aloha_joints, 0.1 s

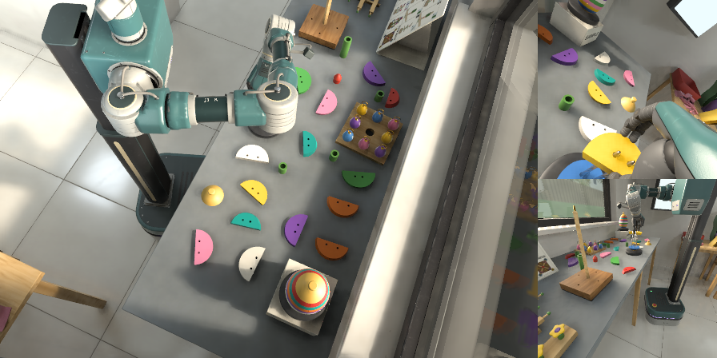R joints 91 -3 -106 91 109 -115 -155, 369 54 966, -5 -12 -99, -33 -93 13, 46, tips 15 15 124, 24 76 125, 7 76 125, -10 43 56, -22 42 51. Torso joints 733. Base. Camera 384 -652 2061, 1 38 -93, 100 6 4
[1.584, -0.049, -1.842, 1.595, 1.897, -2.007, -2.700, 0.48, 0.015, 0.015, 0.124, 0.024, 0.076, 0.125, 0.007, 0.076, 0.125, -0.010, 0.043, 0.056, -0.022, 0.042, 0.051, 0.733, 0.000, 0.000, 0.000]

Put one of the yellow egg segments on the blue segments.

[1.579, -0.051, -1.846, 1.589, 1.895, -2.007, -2.703, 0.32, 0.016, 0.025, 0.123, 0.023, 0.071, 0.124, 0.006, 0.071, 0.124, -0.010, 0.043, 0.056, -0.021, 0.042, 0.051, 0.733, 0.000, 0.000, 0.000]
